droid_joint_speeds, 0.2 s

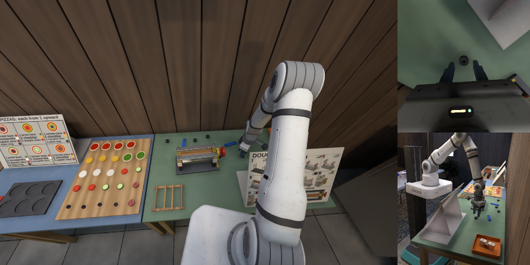R joints -1 46 114 -1 20 -64, 535 4 46, 0 0 -100, -90 43 0, 44. Torso joints 602. Base. Camera 0 166 810, 64 13 -76, 20 -98 0

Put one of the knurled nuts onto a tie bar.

[-0.01, 0.07, -0.02, 0.00, -0.05, 0.01, 0.60, 0.000, 0.000, 0.000, 0.00]
